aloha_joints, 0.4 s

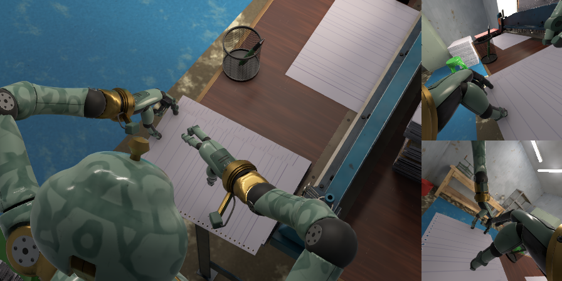R joints 119 6 39 106 -52 23 -1, 389 102 106, 9 44 -89, 42 80 44, 81, tips 13 -10 103, 18 89 104, 3 90 105. L joints 122 54 19 101 53 -1 -89, 447 222 33, 1 -46 -89, -100 -1 0, 34, tips 13 -7 104, 13 -70 105, 5 -37 62. Torso joints 659. Camera -34 -206 1309, 35 23 -91, 54 -84 -1
[2.125, 0.940, 0.330, 1.766, 0.922, -0.014, -1.549, 0.42, 0.013, -0.007, 0.104, 0.013, -0.070, 0.105, 0.005, -0.037, 0.062, 2.084, 0.096, 0.677, 1.843, -0.908, 0.401, -0.016, 1.00, 0.013, -0.010, 0.103, 0.018, 0.089, 0.104, 0.003, 0.090, 0.105, 0.659]

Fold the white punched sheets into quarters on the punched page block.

[2.120, 0.941, 0.334, 1.763, 0.920, -0.015, -1.551, 0.13, 0.013, -0.015, 0.104, 0.013, -0.061, 0.105, 0.006, -0.037, 0.059, 1.859, 0.031, 0.597, 2.020, -0.870, 0.979, -0.322, 1.00, 0.013, -0.010, 0.103, 0.018, 0.089, 0.104, 0.003, 0.090, 0.105, 0.658]
